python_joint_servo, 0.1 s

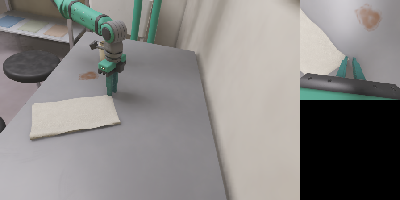R joints 75 64 -110 125 58 -90 167, 449 -66 14, 0 0 -100, -92 39 0, 20. Camera 1142 65 583, -77 5 -64, -7 98 16
arm.servo_j([1.304, 1.123, -1.915, 2.181, 1.014, -1.566, 2.923])
arm.gripper.move(0.020)

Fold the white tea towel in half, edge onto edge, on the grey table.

arm.servo_j([1.304, 1.148, -1.894, 2.209, 1.046, -1.579, 2.938])
arm.gripper.move(0.039)
